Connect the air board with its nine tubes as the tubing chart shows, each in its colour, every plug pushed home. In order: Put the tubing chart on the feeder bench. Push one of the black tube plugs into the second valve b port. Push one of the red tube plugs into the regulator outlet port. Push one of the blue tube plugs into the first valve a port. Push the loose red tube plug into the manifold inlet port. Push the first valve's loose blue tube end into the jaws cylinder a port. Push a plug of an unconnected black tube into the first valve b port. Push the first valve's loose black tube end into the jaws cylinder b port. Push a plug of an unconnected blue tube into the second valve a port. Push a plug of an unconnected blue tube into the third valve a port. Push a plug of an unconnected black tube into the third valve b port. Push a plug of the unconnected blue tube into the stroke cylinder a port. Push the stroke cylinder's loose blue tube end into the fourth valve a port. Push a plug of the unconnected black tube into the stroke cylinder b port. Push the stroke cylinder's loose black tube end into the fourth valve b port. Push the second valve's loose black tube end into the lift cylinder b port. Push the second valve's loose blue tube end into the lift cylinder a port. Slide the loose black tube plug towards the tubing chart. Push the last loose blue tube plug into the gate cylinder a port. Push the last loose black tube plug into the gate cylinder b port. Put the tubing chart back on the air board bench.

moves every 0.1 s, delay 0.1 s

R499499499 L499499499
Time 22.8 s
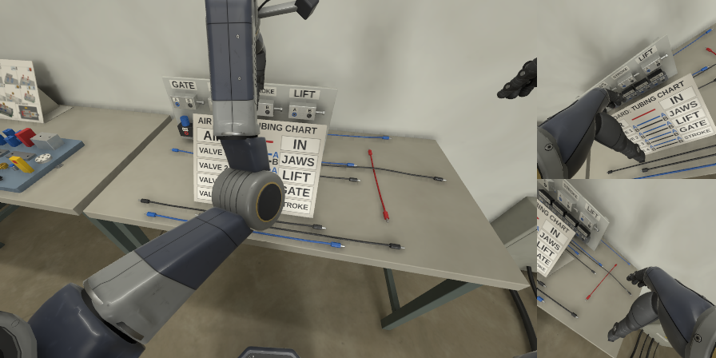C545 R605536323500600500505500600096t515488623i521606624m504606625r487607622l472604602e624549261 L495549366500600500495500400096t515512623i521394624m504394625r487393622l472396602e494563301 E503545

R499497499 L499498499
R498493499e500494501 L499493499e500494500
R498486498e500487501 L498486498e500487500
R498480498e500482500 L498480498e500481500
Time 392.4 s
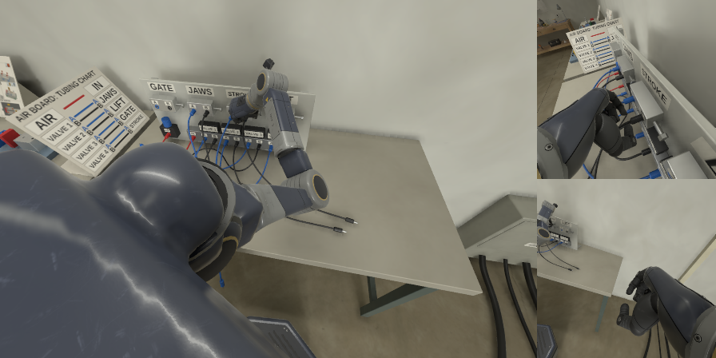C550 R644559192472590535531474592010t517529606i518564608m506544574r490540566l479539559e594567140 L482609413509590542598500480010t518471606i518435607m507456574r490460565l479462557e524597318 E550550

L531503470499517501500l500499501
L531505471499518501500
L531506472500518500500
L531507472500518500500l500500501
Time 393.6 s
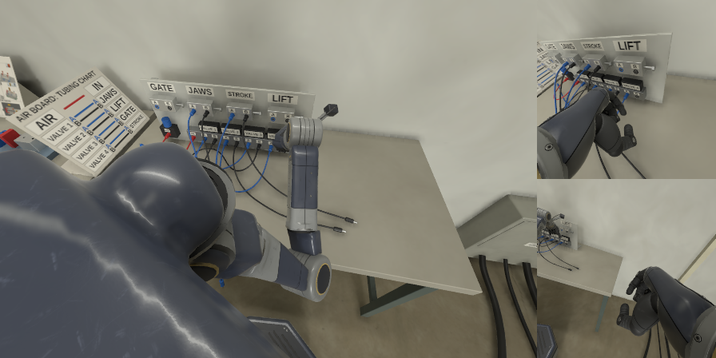C550 R644559193472590535531474592010t517529606i518564608m506544574r490540566l479539559e594567140 L525614376532592523555502417010t518470607i518435607m507456574r490460566l479461560e520618280 E550550

L533505472499518500500
L533506473499518500500
L532508474499518500500
L530511475499518501500e488506489
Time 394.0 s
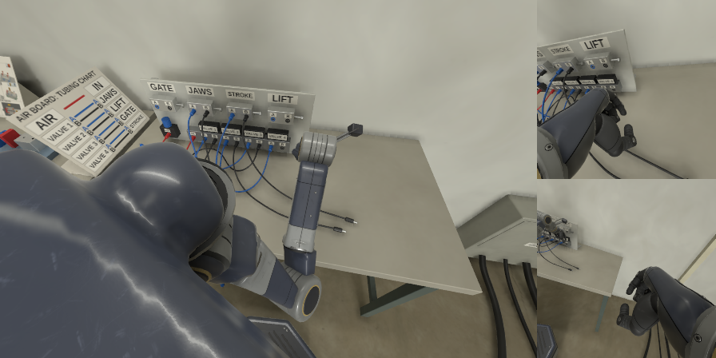C550 R644559193472590535531474592010t517529606i518564608m506544574r490540566l479539559e594567140 L540616363536592513530502405010t518470607i518435607m507456574r490460566l479461560e514622273 E550550

L529515476500518501500e486506490
L527519477500518500500
L524526479499518500500
L521534481499518500500
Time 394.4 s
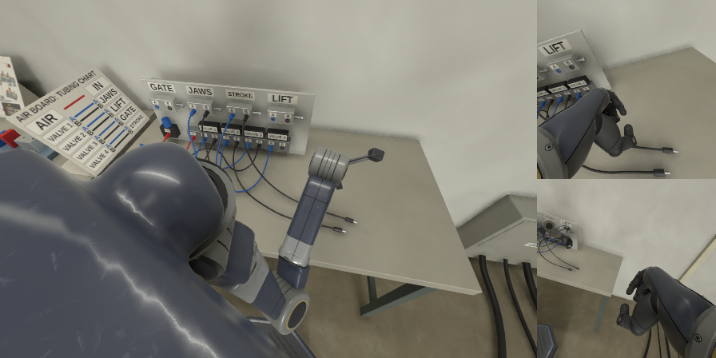C550 R644559193472590535531474592010t517529606i518564608m506544574r490540566l479539559e594567140 L556624350537593501499502400010t518470607i518435607m507456574r490460566l479461560e507626269 E550550

L518541484499517500500
L514546487499516500500
L511542490500514500500
L507533492500511500500
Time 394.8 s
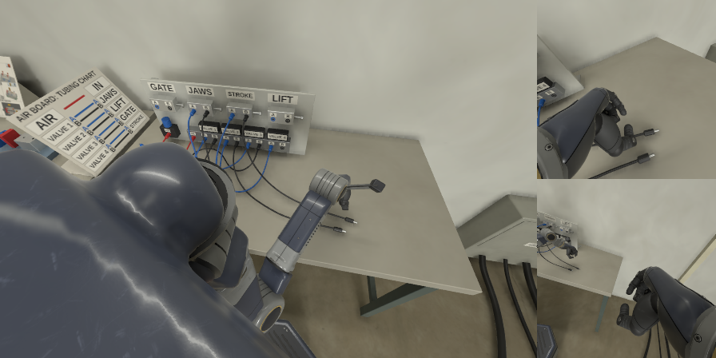C550 R644559193472590535531474592010t517529606i518564608m506544574r490540566l479539559e594567140 L565642342535593490472500404010t518470607i518435607m507456574r490460566l479461560e493630269 E550550

L504521495500507499500
L500509499500503499500
hold
hold
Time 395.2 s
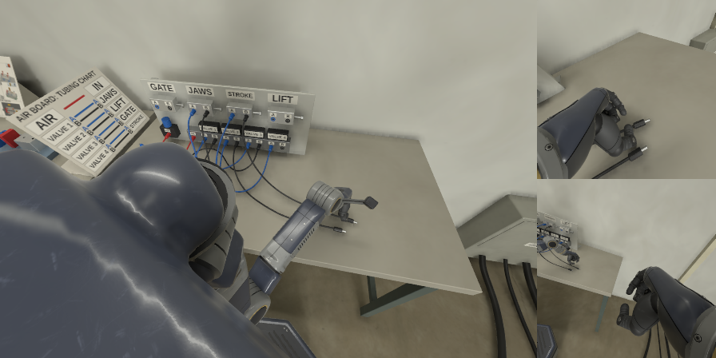C550 R644559193472590535531474592010t517529606i518564608m506544574r490540566l479539559e594567140 L568652339534593486461500408010t518470607i518435607m507456574r490460566l479461560e487631270 E550550

L499500500500500500500
L501507499500501500500t500502500i500498500
L504519498500502500500
L505524498500502501500
